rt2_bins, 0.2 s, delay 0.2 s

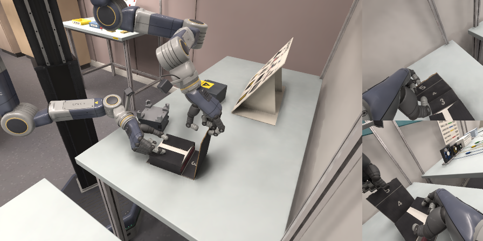R 450 191 51, 59 70 -39, 77 -63 4, 34, tips 17 12 124, 15 80 126, 6 44 74, -10 40 66, -21 39 60. L 554 264 138, -4 -3 -100, -85 -52 5, 16, tips 17 -26 105, 17 -70 107, 7 -43 69, -10 -40 63, -21 -39 57. Base. Camera 904 -73 527, -65 48 -58, 58 82 3

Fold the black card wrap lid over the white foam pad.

0 128 128 128 128 128 128 167 128 128 128 128 129 127 128 128 128 128 128 128 128 128 128 128 128 128 128 128 128 242 128 125 128 128 129 128 128 128 127 128 128 126 128 128 127 128 128 128
